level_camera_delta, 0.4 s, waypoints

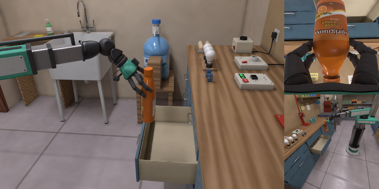R 10 443 904, 68 73 -9, 14 0 99, 87, tips 19 -52 146, 18 51 146, -18 46 147, -18 -47 147. Camera 1421, -2 47 88, 100 3 0

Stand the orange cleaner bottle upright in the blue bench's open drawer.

R500607500500500500485t499532496i502454490m502457489r502544489
